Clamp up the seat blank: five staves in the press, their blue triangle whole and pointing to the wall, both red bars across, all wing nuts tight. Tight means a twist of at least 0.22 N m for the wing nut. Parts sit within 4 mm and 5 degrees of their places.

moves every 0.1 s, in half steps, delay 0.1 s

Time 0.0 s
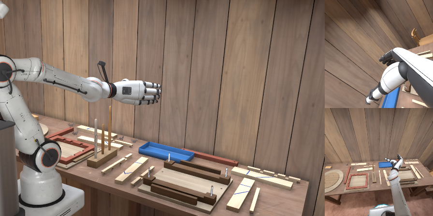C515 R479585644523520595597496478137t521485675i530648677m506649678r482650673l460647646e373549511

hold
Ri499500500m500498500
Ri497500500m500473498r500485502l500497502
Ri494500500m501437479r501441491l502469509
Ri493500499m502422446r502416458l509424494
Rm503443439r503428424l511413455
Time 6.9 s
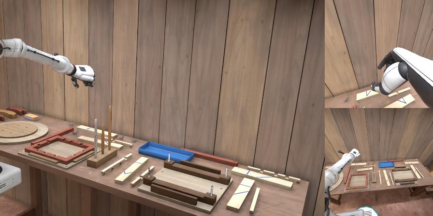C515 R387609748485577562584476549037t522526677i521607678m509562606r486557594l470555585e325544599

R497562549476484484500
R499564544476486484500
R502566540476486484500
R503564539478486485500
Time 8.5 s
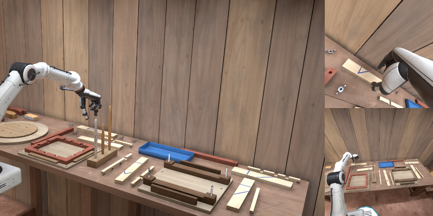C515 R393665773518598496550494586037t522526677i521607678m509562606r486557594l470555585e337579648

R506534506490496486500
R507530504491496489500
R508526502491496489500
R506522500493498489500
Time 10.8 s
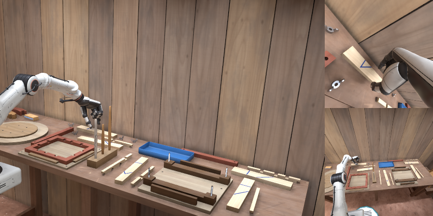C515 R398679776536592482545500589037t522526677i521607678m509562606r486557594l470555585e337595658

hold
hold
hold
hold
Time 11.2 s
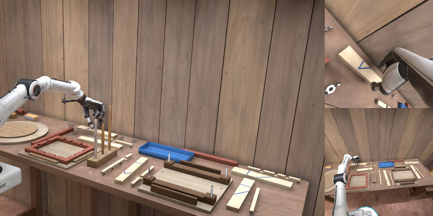C515 R400680777535592481547501588037t522526677i521607678m509562606r486557594l470555585e338600660

hold
R499516497502500501500
R499532497
R499540496
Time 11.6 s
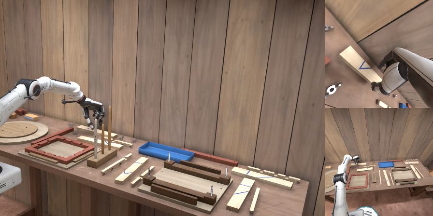C515 R400684777535592481547500589037t522526677i521607678m509562606r486557594l470555585e338601660

R501536498
R501528498
R501520498
R501512496
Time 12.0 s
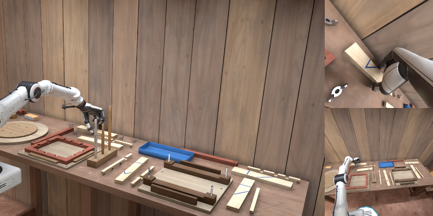C515 R400691777535592481547500588037t522526677i521607678m509562606r486557594l470555585e338603661

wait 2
Rt500505500i500496500
hold
Ri500496500
Rt501505500i500495500
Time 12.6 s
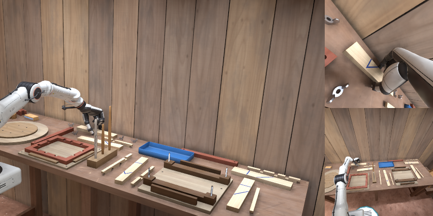C515 R400691777535592481546500589034t520529677i521605678m509562606r486557594l470555585e338604661

hold
Rt501505500i500495500
Rt501500500i500495500
Ri500495500
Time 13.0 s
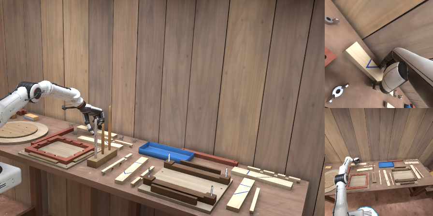C515 R400691777535592481546500589029t520532677i521601678m509562606r486557594l470555585e338604661

Rt501501500i500499500
R499492496t502517497i502485497m500500498r500500498l500501498
R499476496t503532492i504471492m500499495r500500496l501500496
R499452497t504542486i506459485r500500496l501500496
R499426497m500500495r500500496l501501496
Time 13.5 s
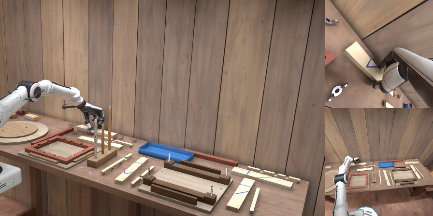C515 R400689777535592481547500589025t521535676i521599678m509561602r486557591l470556582e338603661

R499410497t504542486i507458485m500500495r500500496l501501496
R497406497r500500496
R499414497m500500496r500501496l500501497
R501426498t505541486m500500496r500501496l500501497
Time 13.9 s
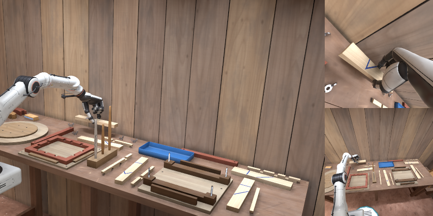C515 R399670777535592482546500589023t520535676i528599679m509561597r486557586l470557578e337596658

R503448497
R501474496t508541486m500501496r499501496l500501497
R501492496500500500500
Rt510541486m500501497r499501497l500501498
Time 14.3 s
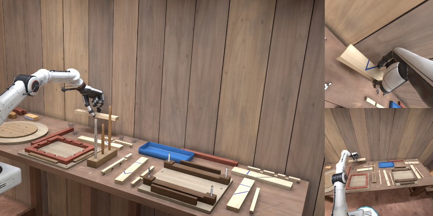C515 R399661777535592482546500589024t519536676i529599679m509562592r486558582l469558574e337594657

Rm500502498r500502498l500501498
B500499500
B500495500
B500490500
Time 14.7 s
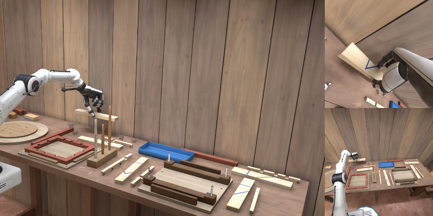C515 R400661777535592482546500589025t521535676i529599679m509564589r486560579l469559572e337594657

R501498496t509542486r499501500 B499485500
B499481500
B499476500
B499471501
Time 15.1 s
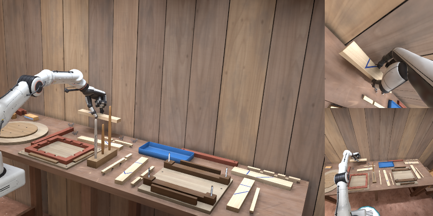C515 R407662773535592482546500589025t525535677i529599679m509564589r485561580l469559572e345594653

B499467501
B499463500
B498458500
B498454500
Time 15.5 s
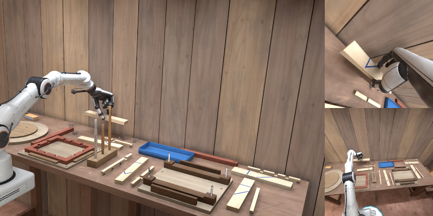C515 R422662766535592481546500589025t525535677i529599679m509564589r485561580l469559572e360594646

B498450500
B498447501
B498443501
Rt507542485i499458484 B498440501
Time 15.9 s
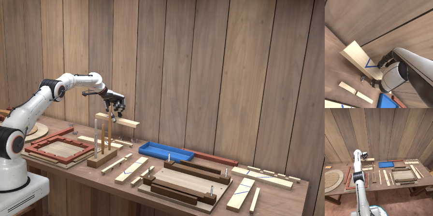C515 R442662756535592482546500589025t525535677i529599679m509564589r485561580l469559572e380594635

R501496496 B498436500
B498435500
Rt503542485i504460485 B498433501
B498431501
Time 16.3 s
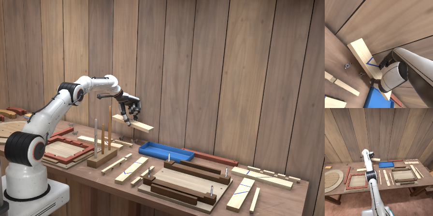C515 R465662744535592482546500589025t531535677i522599678m509564589r485561580l469559572e400594626

Rt499541486i507461486 B497430500
B497428501
Rt497541486i507460486 B498426501
B498427500
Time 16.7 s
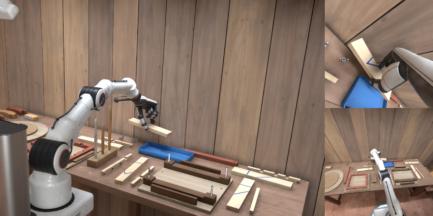C515 R496661729535592482546500589025t530535676i522599678m509564589r485561580l469559572e434594609

B497426500
Rt497541486 B497427501
B497428501
B497427501
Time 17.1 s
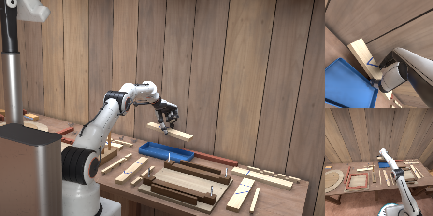C515 R524662715535592482545500589025t528535676i521599678m509564589r485561580l469559572e463594594

B498429501
Rt498541486i507459485 B498432501
B498433500
B498434500
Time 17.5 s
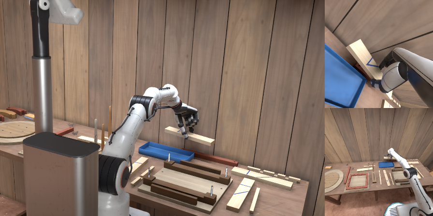C515 R552662701535592482545500589025t526535677i520599678m509564589r485561580l469559572e491594581

B498438501
B498440501
Rt499541486 B498442500
B498445500
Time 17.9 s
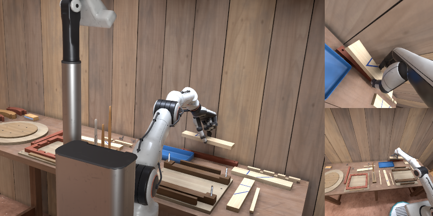C515 R576662690535592482545500589025t524535677i520599678m509564589r485561580l469559572e515594569

B498449501
B498454501
B498458500
B498462500
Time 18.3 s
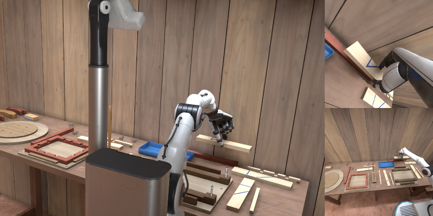C515 R592662681535592482545500589025t522535676i520599678m509564589r485561580l469559572e529594562

B499466500
B499470500
B499475500
B499480501
